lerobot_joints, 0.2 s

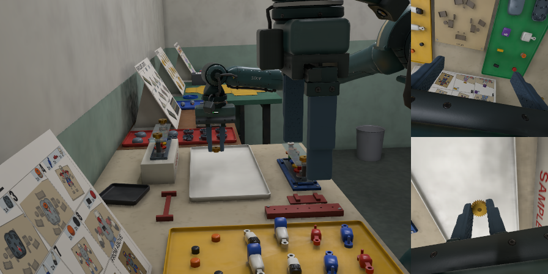R joints 53 53 -45 77 -114 98 -78, 510 -415 75, 0 0 -100, 100 4 0, 23. L joints -25 124 31 97 121 -88 23, 426 376 305, 0 0 -100, 0 100 0, 110. Torso joints 382. Base. Camera 514 790 429, 2 -97 -26, -100 -1 -4
{"right_j1.pos": 53.0, "right_j2.pos": 53.4, "right_j3.pos": -45.2, "right_j4.pos": 77.4, "right_j5.pos": -113.6, "right_j6.pos": 97.6, "right_j7.pos": -78.2, "right_grip.pos": 21, "left_j1.pos": -25.0, "left_j2.pos": 124.4, "left_j3.pos": 31.1, "left_j4.pos": 97.5, "left_j5.pos": 120.7, "left_j6.pos": -87.5, "left_j7.pos": 23.4, "left_grip.pos": 100, "t1.pos": 381.6, "forward.pos": 0.0, "left.pos": 0.0, "turn_left.pos": 0.0}

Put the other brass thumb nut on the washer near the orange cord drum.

{"right_j1.pos": 54.6, "right_j2.pos": 55.4, "right_j3.pos": -43.3, "right_j4.pos": 81.0, "right_j5.pos": -111.8, "right_j6.pos": 102.1, "right_j7.pos": -76.9, "right_grip.pos": 0, "left_j1.pos": -25.0, "left_j2.pos": 124.4, "left_j3.pos": 31.1, "left_j4.pos": 97.6, "left_j5.pos": 120.7, "left_j6.pos": -87.4, "left_j7.pos": 23.5, "left_grip.pos": 100, "t1.pos": 382.3, "forward.pos": 0.0, "left.pos": -0.2, "turn_left.pos": 0.0}
